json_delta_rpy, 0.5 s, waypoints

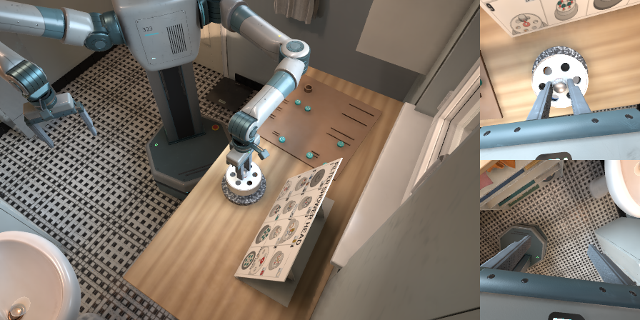R 446 -405 250, 0 0 -100, 0 -100 0, 128. L 694 111 107, 0 1 -100, 58 -81 -1, 34. Base. Camera 1245 -96 1088, -52 18 -84, 35 94 -1

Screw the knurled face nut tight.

{"right": {"position": {"x": 0.1, "y": 0.2, "z": 0.6}, "rotation": {"roll": -0.1, "pitch": -0.1, "yaw": 0.0}}, "left": {"position": {"x": 0.4, "y": 0.8, "z": 1.3}, "rotation": {"roll": -0.1, "pitch": -0.2, "yaw": 65.4}}}
